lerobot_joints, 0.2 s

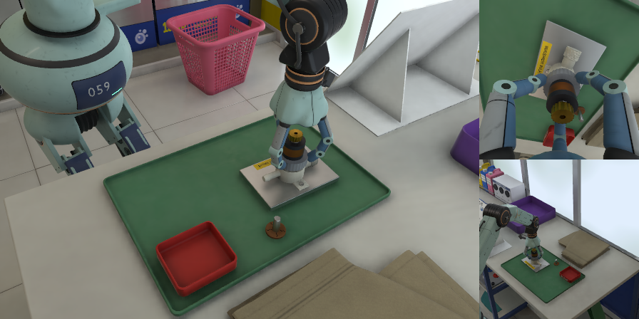R joints -5 43 79 -1 49 34, 567 53 68, -1 0 -100, 88 -48 -1, 50, tips 0 -29 146, 31 18 146, -28 19 146. Torso joints 254. Camera 822 -419 531, -46 58 -68, 77 64 3
{"j1.pos": -5.0, "j2.pos": 43.0, "j3.pos": 79.4, "j4.pos": -0.8, "j5.pos": 49.0, "j6.pos": 34.2, "grip.pos": 35, "thumb_x.pos": 0.0, "thumb_y.pos": -29.4, "thumb_z.pos": 145.7, "index_x.pos": 30.9, "index_y.pos": 18.3, "index_z.pos": 146.2, "middle_x.pos": -28.1, "middle_y.pos": 18.7, "middle_z.pos": 145.9, "t1.pos": 254.1}

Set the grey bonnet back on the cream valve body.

{"j1.pos": -5.3, "j2.pos": 43.4, "j3.pos": 79.0, "j4.pos": -1.2, "j5.pos": 49.3, "j6.pos": 63.7, "grip.pos": 25, "thumb_x.pos": 0.0, "thumb_y.pos": -6.4, "thumb_z.pos": 135.8, "index_x.pos": -3.4, "index_y.pos": 0.3, "index_z.pos": 128.2, "middle_x.pos": 4.4, "middle_y.pos": 2.1, "middle_z.pos": 129.9, "t1.pos": 254.0}
